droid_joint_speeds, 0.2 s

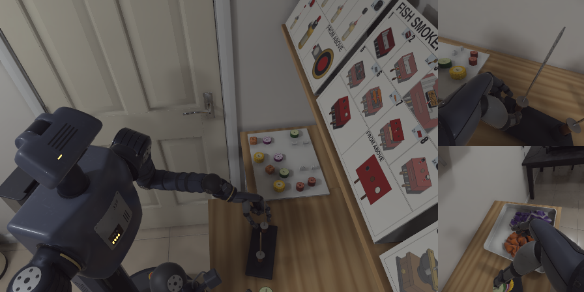R joints 95 48 -79 127 -125 96 -21, 540 -147 1177, 57 51 -64, 44 -85 -28, 96, tips 15 -12 123, 21 106 124, 4 106 125, -13 107 122, -28 104 102. L joints -17 19 5 129 13 -52 71, 477 255 919, 54 -54 -65, -73 -69 -2, 22, tips 15 -21 124, 15 -73 126, 6 -43 73, -10 -40 64, -22 -40 57. Torso joints 739. Base. Camera 594 -372 1967, -25 65 -72, 96 28 -8

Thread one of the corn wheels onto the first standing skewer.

[0.00, 0.00, 0.00, -0.01, 0.00, -0.01, -0.01, 0.00, 0.000, 0.000, 0.000, 0.000, 0.000, 0.000, 0.000, 0.000, 0.000, 0.000, 0.000, 0.000, 0.000, 0.000, 0.000, -0.13, -0.02, 0.41, 0.16, -0.08, -0.34, 0.15, 0.74, -0.001, 0.019, 0.000, 0.000, -0.023, 0.000, 0.001, 0.002, 0.005, 0.000, 0.000, 0.000, 0.004, 0.002, 0.007, 0.000, 0.000, 0.000, 0.00]
